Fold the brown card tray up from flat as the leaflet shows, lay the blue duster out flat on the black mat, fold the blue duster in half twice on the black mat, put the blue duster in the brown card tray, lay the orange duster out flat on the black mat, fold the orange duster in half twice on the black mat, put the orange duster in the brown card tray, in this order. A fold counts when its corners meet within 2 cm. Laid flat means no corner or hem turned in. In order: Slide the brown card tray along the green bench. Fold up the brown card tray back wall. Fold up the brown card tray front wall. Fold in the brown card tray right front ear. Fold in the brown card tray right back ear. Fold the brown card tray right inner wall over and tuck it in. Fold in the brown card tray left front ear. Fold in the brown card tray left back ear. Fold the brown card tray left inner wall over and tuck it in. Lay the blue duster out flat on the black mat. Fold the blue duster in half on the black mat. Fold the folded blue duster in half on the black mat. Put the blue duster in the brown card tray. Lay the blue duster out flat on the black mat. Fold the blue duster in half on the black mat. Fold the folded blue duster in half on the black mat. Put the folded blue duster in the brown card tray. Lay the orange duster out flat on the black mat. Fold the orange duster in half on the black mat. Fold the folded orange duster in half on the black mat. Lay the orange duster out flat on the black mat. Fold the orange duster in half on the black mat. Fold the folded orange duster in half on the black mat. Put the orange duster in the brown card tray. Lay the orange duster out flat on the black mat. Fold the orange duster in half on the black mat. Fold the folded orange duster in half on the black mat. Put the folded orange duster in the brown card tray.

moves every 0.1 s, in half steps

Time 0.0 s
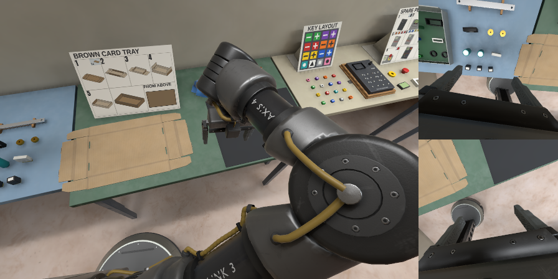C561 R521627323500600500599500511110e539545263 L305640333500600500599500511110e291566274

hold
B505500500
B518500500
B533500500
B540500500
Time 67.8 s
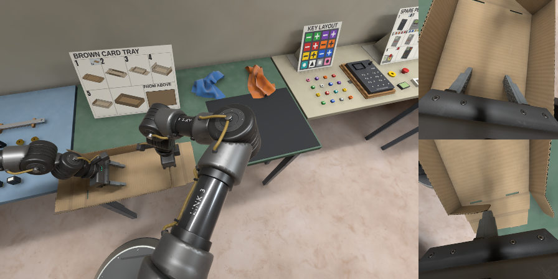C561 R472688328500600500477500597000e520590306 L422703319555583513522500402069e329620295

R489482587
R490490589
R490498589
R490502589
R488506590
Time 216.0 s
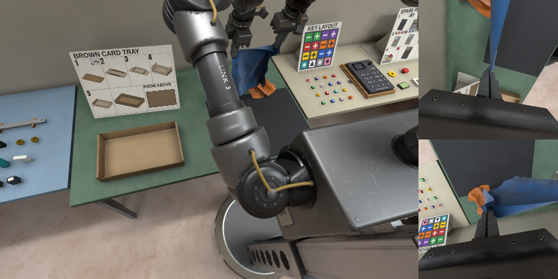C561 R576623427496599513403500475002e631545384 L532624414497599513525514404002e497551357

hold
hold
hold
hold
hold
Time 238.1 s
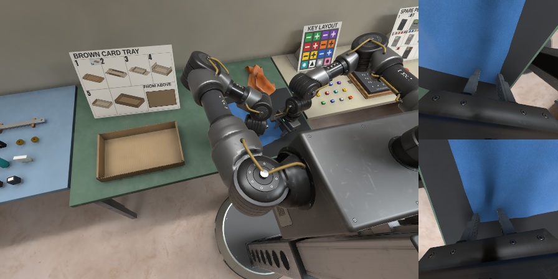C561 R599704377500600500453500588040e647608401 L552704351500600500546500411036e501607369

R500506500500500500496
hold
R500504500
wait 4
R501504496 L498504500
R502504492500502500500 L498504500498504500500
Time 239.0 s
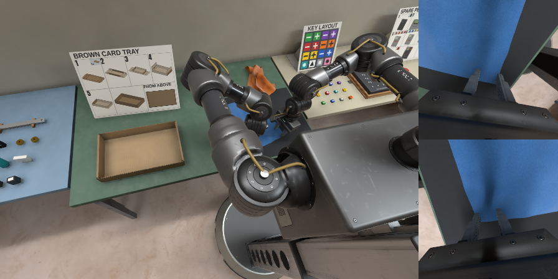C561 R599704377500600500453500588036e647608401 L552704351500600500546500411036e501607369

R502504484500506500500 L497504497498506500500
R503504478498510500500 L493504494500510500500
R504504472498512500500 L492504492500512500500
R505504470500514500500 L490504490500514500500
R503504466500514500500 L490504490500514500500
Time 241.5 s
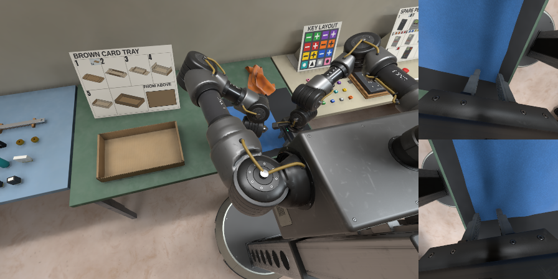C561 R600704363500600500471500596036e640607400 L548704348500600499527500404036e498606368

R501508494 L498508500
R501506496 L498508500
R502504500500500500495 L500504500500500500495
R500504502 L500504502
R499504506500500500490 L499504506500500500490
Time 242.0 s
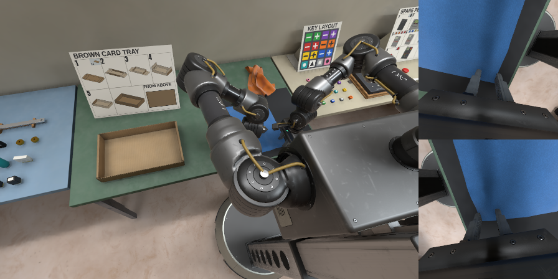C561 R600704363500600500471500596026e640608400 L548704348500600500527500404027e498607368

R499504506 L498504508
R498504508500500500494 L498504508500500500494e496494501
R498504510 L498504508
R498504510500500500495 L498504508500500500494
R500504508 L496504507
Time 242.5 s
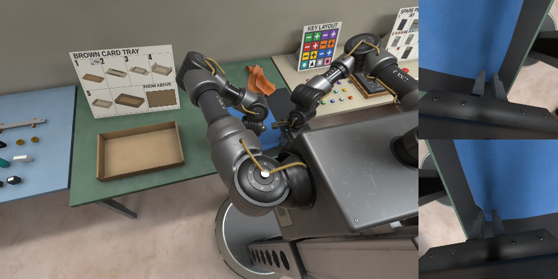C561 R600704364500600500471500596016e640608400 L548704349500600500527500404015e498606367

R500504508500500500494 L496504507500500500495
R498504508 L496504509
R498504508500500498494 L498502510500500500495
R498502508 L498502510
R498502508500500500495 L498502508500500500495
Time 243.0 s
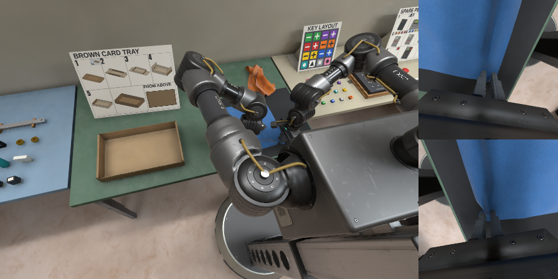C561 R599704366500600500471500596009e640607400 L547704351500600500527500404008e497606367

R500502510500500500495 L499502506500500500495
R500504508 L499502504
L499502504
hold
hold
hold
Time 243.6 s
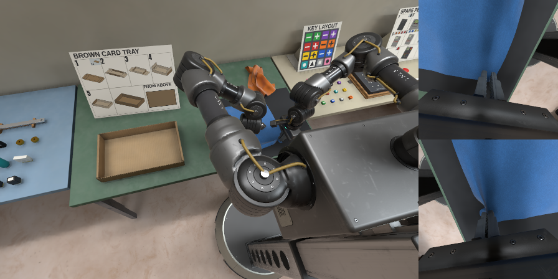C561 R599704367500600500471500596002e641607400 L547704352500600500527500404008e496605367

hold
R502500502 L500500500
R500496502 L500496500
R500488502 L500488502
R500480502 L498482502
R501468506 L497470505500500500495
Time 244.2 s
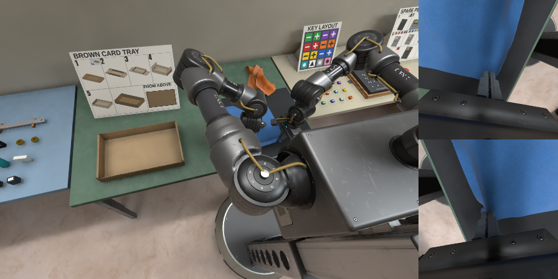C561 R599702367500600500471500596002e641605400 L547702352500600500527500404002e496604367

R500462508 L499462506
R499472506 L499472506
hold
hold
hold
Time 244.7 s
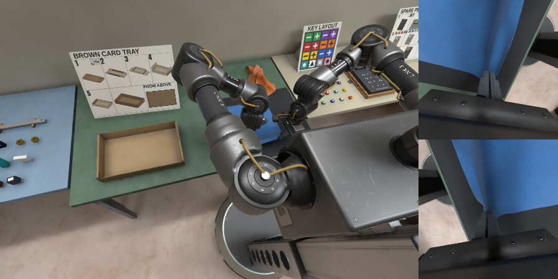C561 R599697368500600500471500596002e642601401 L547697353500600500527500404002e495599367

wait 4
L498500498
hold
hold
hold
R500484510498502500500 L497484512498500500500
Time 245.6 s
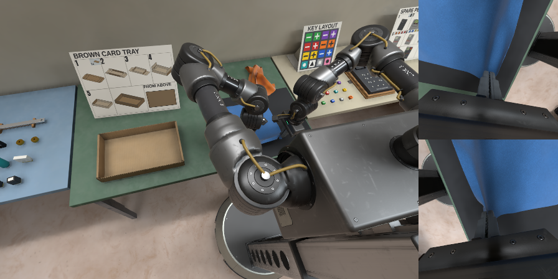C561 R599697368500600500471500596002e642601401 L547697353500600500527500404002e495599367

R495468521496502499500 L493468523496500499500
R492458537e516454503 L490456537494500499500
R488458544496500499500 L486456546494500499500
R485462556496500499500 L483460558494500499500
R483468566494502499500 L481468566494502499500
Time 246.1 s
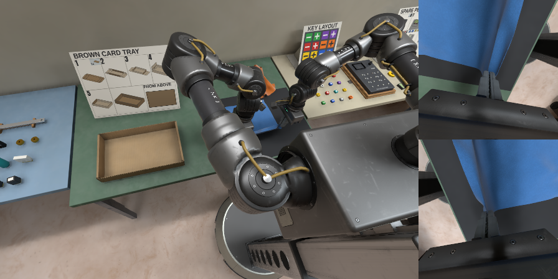C561 R596688379501600496471504596002e645592402 L544687364502600495527495404002e490590365

R483476578 L479476575494502499500e492470492
R480486582497500497500 L478488581
R479498584497500497500e484492497 L477500583496500499500
R479508584496500499500 L479510584494500499500
R482524580496502499500 L480524582494500499500
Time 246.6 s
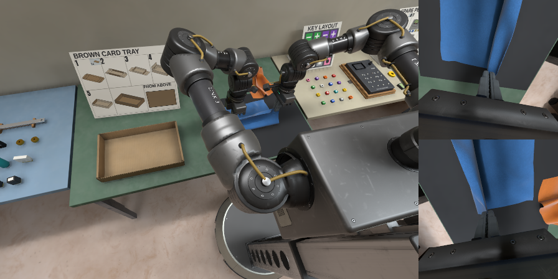C561 R591686399502600492472508596002e645589401 L539686384503599490526489404002e489587364

R483534574496502499500 L481532576496502501500
R485542566497500497500 L483542566496502501500
R487544559497500497500 L485546558496502499500
R490542545 L488546544496500499500e535530516
R490540535498502500500 L488542534496500499500
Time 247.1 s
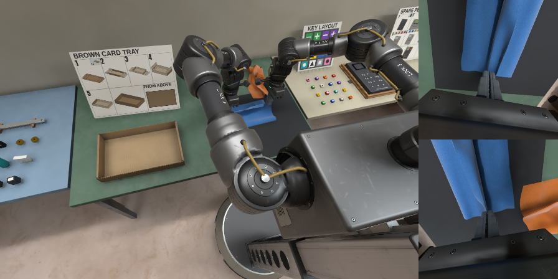C561 R587696413503599488473512596002e636597400 L535696399504599486525485404002e497594368

R495534523498502500500 L493532523496500501500
R498526516496500499500 L497524516496502499500
R501516506498500498500 L496514507
L498508502
L498502498500500502500
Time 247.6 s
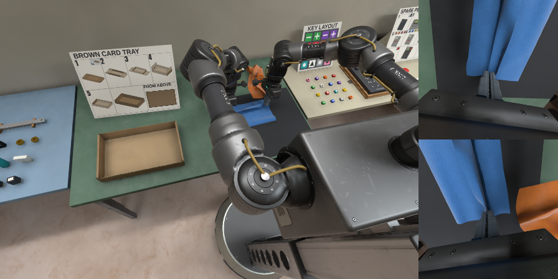C561 R587700416504599486474514595002e631601398 L534700402505598483524483404002e502598369

hold
hold
R500502502504500501510 L500502502504500501514
R499504504508500502520 L502506502508500502526
R499508504512500503500 L500508498513500505500
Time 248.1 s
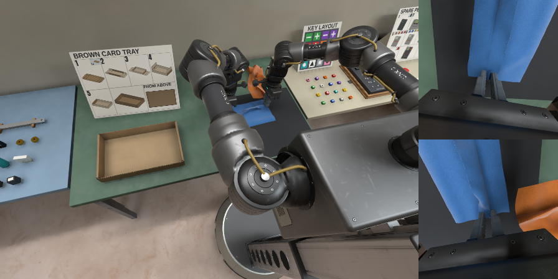C561 R587701417503599490474511596020e632601399 L534701402504599487524486404019e501598369

R498508502514500503513 L505510497515500505524
R500510502516500503500 L502508498520500504500
R499508506516500503500 L500508502520500504500
R497506514 L497506514
R494504519 L494504525
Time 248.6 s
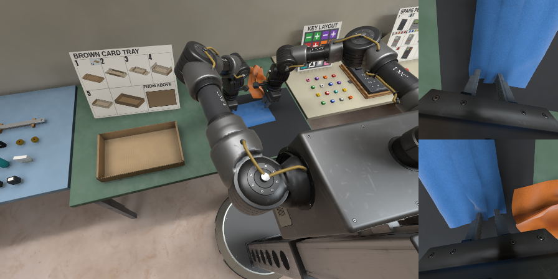C561 R586703418501600500474500596026e635602400 L534703402500600499524499403036e498599368

R493504523 L492502535
R493502523 L490502537
R493500523 L492500537
R493498523 L490500537502500500500
R495492521 L493494531
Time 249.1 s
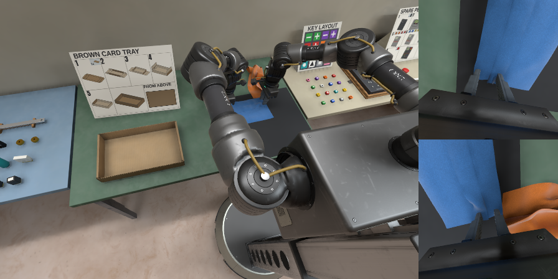C561 R584703424501600500474500596026e631603398 L532703412500600500524500403036e502600370

R496482520500500500505e488484497 L494486527
R497466516 L496468518e507476504
R498452510502500500508 L496450509500500500505
R499438504 L500432500
R502438498500500500500 L502434492
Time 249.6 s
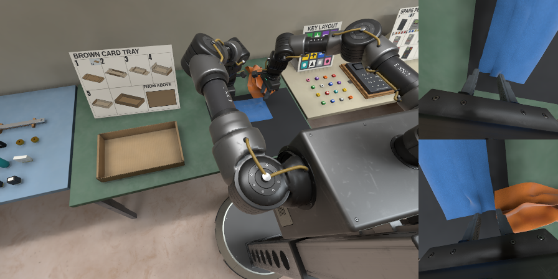C561 R584693427500600500474500596034e630596398 L531692415500600500524500403041e503594370

R500452500 L501452494500500500497
L500480498
hold
hold
hold
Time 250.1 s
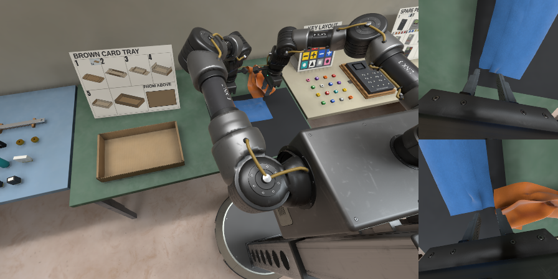C561 R584688427500600500474500596034e631592399 L531688415500600500524500403038e501590369

hold
hold
hold
R499504485502500500495 L507504487502500500494
R499508467504502501485 L515510471504502501482
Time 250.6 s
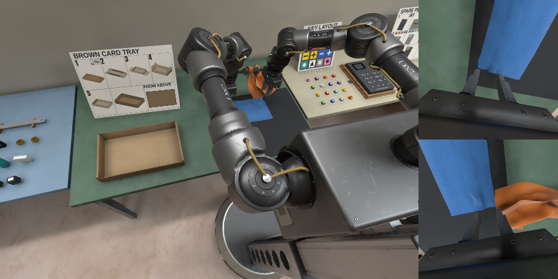C561 R584689426500600500474500596034e632592399 L532688414500600500524500403038e501590369

R498514444505504503500 L523516452506504501500
R497522432507504504490 L528522441508506502484e477504493
R499536432508504502500 L530536441508506502500
R499546442506504501500 L525546450506506501500
R500550463 L515552469
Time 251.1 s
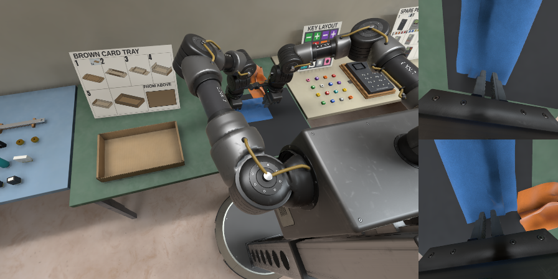C561 R583696412499600506477494597012e636596400 L538696401499600506520506402012e497593368

R501544486 L504544491
R500534498 L500534498500500500500
R500526500 L500524500
R498516498 L500516500
R500510498 L500510500
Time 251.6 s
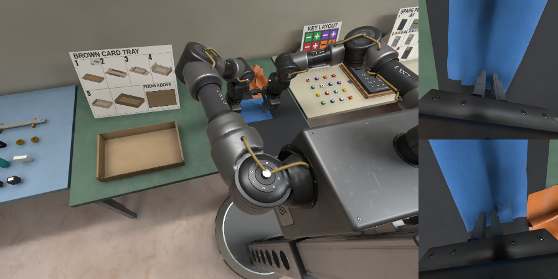C561 R583704410499600506477494597012e636602399 L539704400499600506519506402012e498599368

R500504500 L500506500
hold
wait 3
R500502500496500499500 L502502500496500499500
R500504502494500499507 L502504500492500498507
R499502504494500499500 L499504504
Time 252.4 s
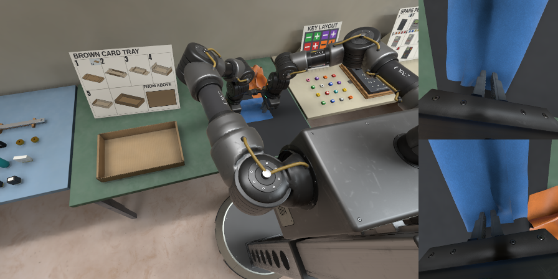C561 R583704410499600504477496597012e635602399 L539704400499600504519504402012e499600368

R498502508496500499516 L499504506496500499516
R498502510 L498504508
R498502510498500500510 L498504510498500500509
R497502512 L497504512
R497502514498500500510 L497504512500500500510
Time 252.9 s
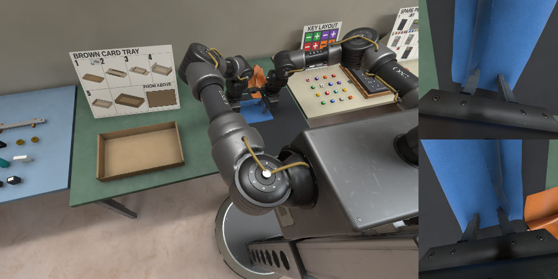C561 R583704411500600502477498597038e634603399 L538704402500600501519501402038e500600369

R497502514 L497504514500500500500
R497502512500500500510 L497504514500500500510
R497502514 L497504514
R497502514500500500510 L497504512500500500510
R497502514 L497502514
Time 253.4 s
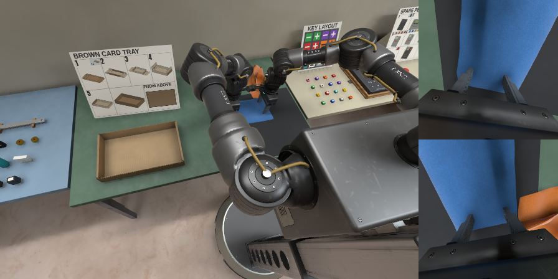C561 R582704415500600501477499597068e632603398 L538704405500600501519501402068e502600369

R497502514500500500509 L497504514500500500509
R497502514 L497504514
R497502512502500500508 L497504512502500500509
R497502512 L497504512
R495502511 L498504510
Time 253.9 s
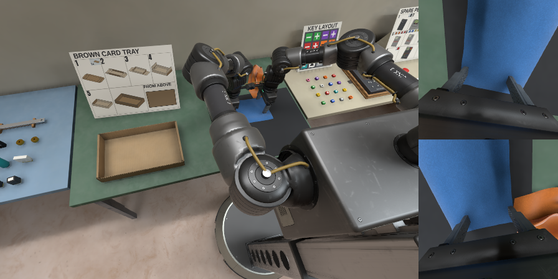C561 R582704418500600501477499597085e631603398 L537704408500600501519501402086e503601370

L496504507500500500497
hold
L498504502502500500490
hold
L500504502500500500509
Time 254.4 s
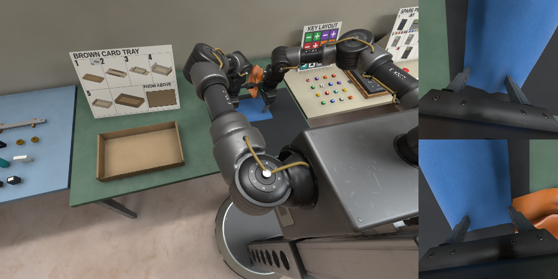C561 R581704419500600501477499597085e630603398 L537704409500600501520501402075e503601370

L500504502500500500500
hold
hold
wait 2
R500488502 L500492500
R502472502500500500497 L500480500500502500505
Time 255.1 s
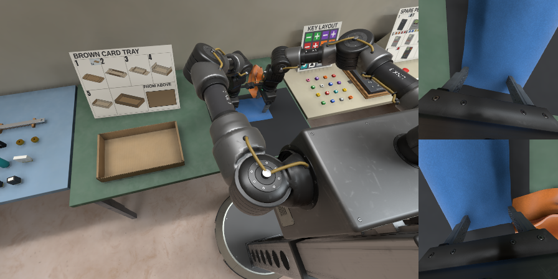C561 R581704419500600501477499597085e630603398 L537704409500600501520501402085e503601370

R506454501 L504466501502512500500
R515444497500500502489 L511460498500522500503
R532444495499500506500 L517468498500532500500
R546454496498498508490 L521482498500538500500
R557466494496498509500e585468515 L521490498500540500500e519478506
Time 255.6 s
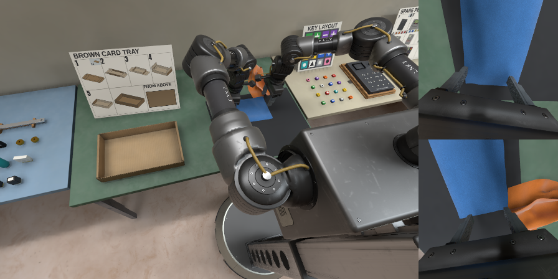C561 R585693418498600501477499597067e641594401 L539697409500600501503501400088e504595370

R559472493496498509490 L523492499500540500504
R561476491495500511500 L519494498500540500500
R559478491496500509500 L519496498500538500500
R540486495496500507500 L513498499500526500500
hold
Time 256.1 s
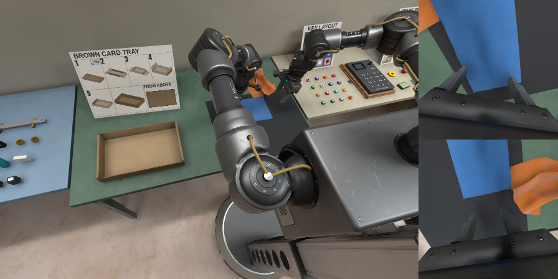C561 R600686417489599498476499597054e661590402 L544695408500600501470501405092e508591371

hold
hold
L498500500
hold
hold
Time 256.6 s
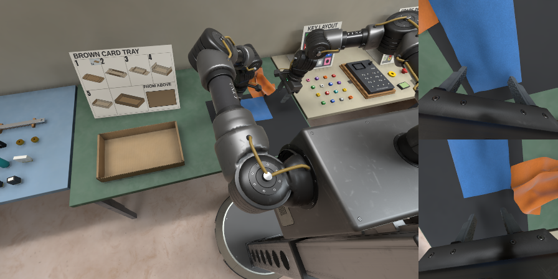C561 R600686417488599497476500597054e661590402 L544696408501600501468501405092e508591371

hold
R523492497499498504489 L506500499500516500504
R546486494498498508484 L515500499500530500503
R555484494498500508500 L523498499500540502500
R544488494499500506500 L525496497500540502500
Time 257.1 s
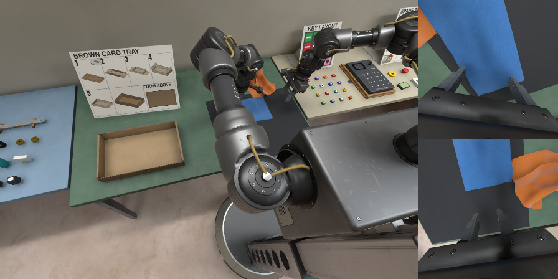C561 R607684416485599496475500597038e671589401 L547696408500600501453501412095e511590372

R523492497 L521498497500540500500
L517500498500540500503e512504503
L516502500500542500500
L518502500498540500504
L520502500498540500500e516504503
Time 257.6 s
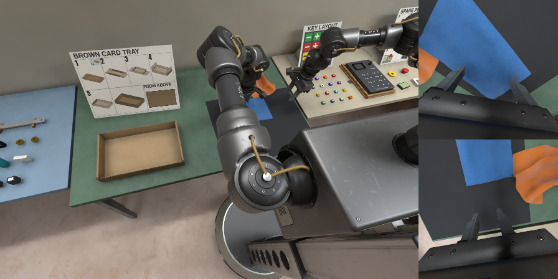C561 R610683415484599496475500597038e674589401 L551696408500600500425500433099e515590373

Re500494500 L522504501500540500500
L523508499500540500500
L520510500500540500500e520508504
L522514503500540500500
L521520505500540500504e520526502
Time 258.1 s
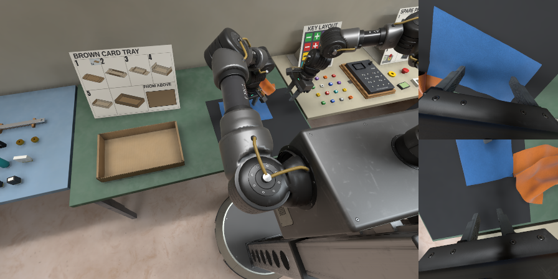C561 R610683415484599496475500597038e674588401 L557698408500600500407500463099e520592373

R500500500500500502500 L518518504500532500500
L512518503500524500500
L505518503502512500497
R500500498 L502522500
L500520498
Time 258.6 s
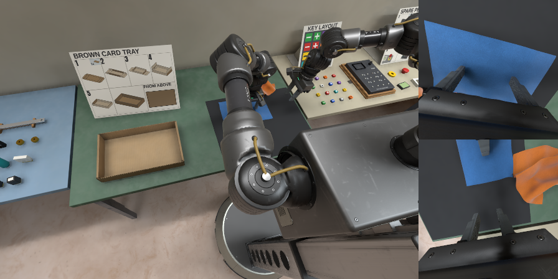C561 R610683415483598496475500597038e675589401 L560703409500600500402500480100e524597374

L500516498
hold
hold
hold
L500504498
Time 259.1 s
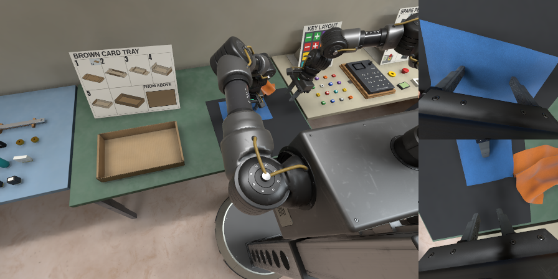C561 R610683415483598496475500597038e675589401 L560704409500600500402500480100e524598374

L501504494e494510499
L502504490498494500500
L505504487498488500500e488516497
L506504481500480500500
L510504475500476500500
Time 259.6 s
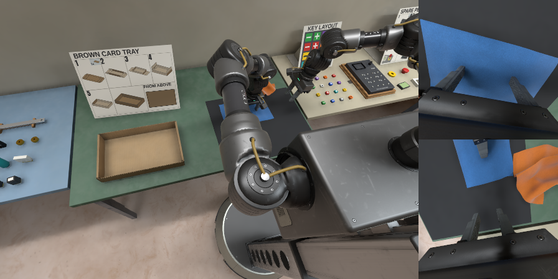C561 R610683415483598496475500597038e675589400 L561704406500600500404500471100e522600373

L510504474498472500500
L510504472498470500500
L509504467500466500500
L509504467500464500500
L511504468498462500500
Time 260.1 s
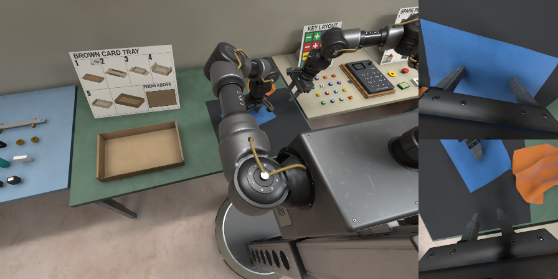C561 R610683415483598496475500597038e675589400 L563704399500600500416500446100e519602373

L513504468498462500500
L511502468500460500500
L509502467500458500500
L509502469498458500500
L510502472498458500500
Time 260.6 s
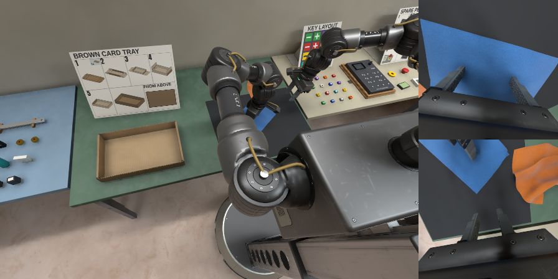C561 R610683415483598496475500597038e675589400 L566704393500600500436500423100e517606373

L510502475500458500500
L507502479500456500500e498504498
L506502483500456500500
L503504486500458500500
L502502490500460500500
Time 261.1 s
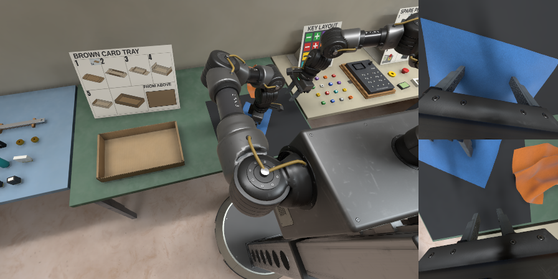C561 R610683415483598496475500597038e675589401 L568704388500600500467500406100e516608372

L501502496500460500500
L500504498500460500500
L500504500500462500500e498506500
L498502500500464500500
L498502500500466500500
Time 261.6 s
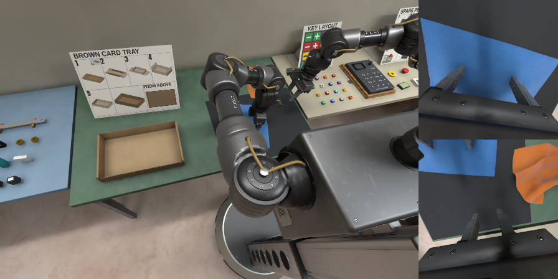C561 R610683415483598496475500597038e675589401 L568704387500600500502500400100e516610372

L500504500500468500500
L500502500500472500500
L500502500500474500500
L498502500500478500500
L498502502500486500500
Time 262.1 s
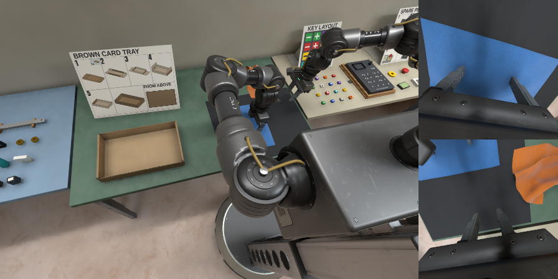C561 R610683415483598496475500597038e675589400 L568704387500600500522500402100e515611371

hold
hold
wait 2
R489504504498500500500 L498492500e500486502
R476506507 L498482502500500500493
R461510510498502502500 L492468510501500496500
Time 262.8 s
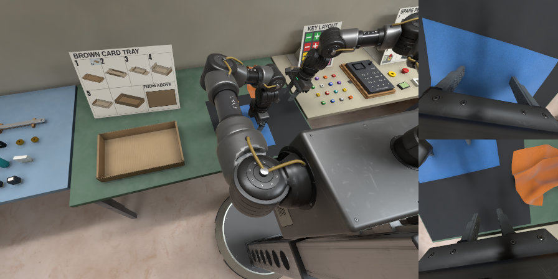C561 R608684416483598495475501597038e672589401 L568703387500600500524500403100e515609372

R452514512497504503500 L484464519499500494482
R446516513 L475470529500502490500e462474496
R446516513497502503500 L469482536500502490489
R446516513497502503500 L467490540501502488500
R446520511497502503500 L467494540501500488488
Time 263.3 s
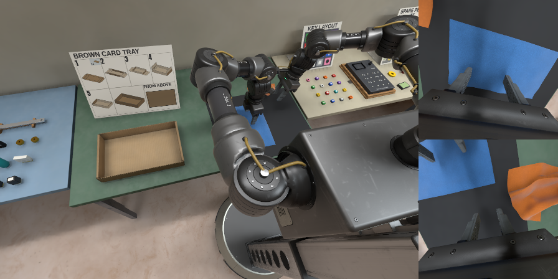C561 R596688419481598493477503597038e661594402 L562697394508600500523498403071e506605370

R447522507498502502500 L466496542501500486500
R448524503498502502500 L467498540501502486489
R451528499 L467500540501502488500
R453532498 L467502540501502488492
R457536492 L469508540500502490500
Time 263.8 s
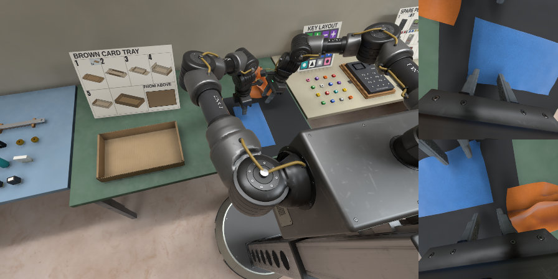C561 R583694420480597491478504598038e648600402 L554697405519598500522496402039e498605368

R459534493 L471514537502500490500
R465530492 L482520527501500494500
R475522494 L490520518
R487512495 L500512510
hold
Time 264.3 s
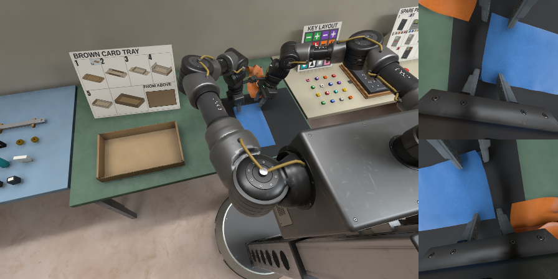C561 R575701418480598491478504598038e640605400 L549701411523597500521495402039e498608367

hold
hold
hold
R500506500500500500505 L498508498
R500512498 L499514496
